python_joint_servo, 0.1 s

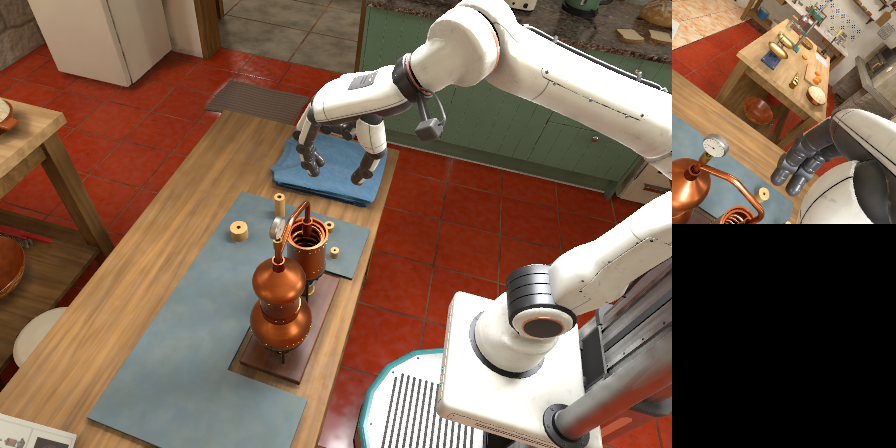R joints -4 -24 99 -30 77 -15, 487 21 509, 5 -7 -100, 100 -4 5, 50, tips 21 31 177, 34 102 178, 9 102 178, -14 57 94, -30 55 85. Torso joints 512. Base. Camera 376 557 998, 12 -65 -75, -96 -27 7
arm.servo_j([-0.075, -0.412, 1.726, -0.517, 1.345, -0.270])
arm.gripper.move(0.050)
arm.move_thumb(0.021, 0.031, 0.177)
arm.move_index(0.034, 0.102, 0.178)
arm.move_middle(0.009, 0.102, 0.178)
arm.move_ring(-0.014, 0.057, 0.094)
arm.move_little(-0.030, 0.055, 0.085)
torso.move(0.512)
base.move(0.000, 0.000, 0.000)

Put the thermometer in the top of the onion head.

finish()
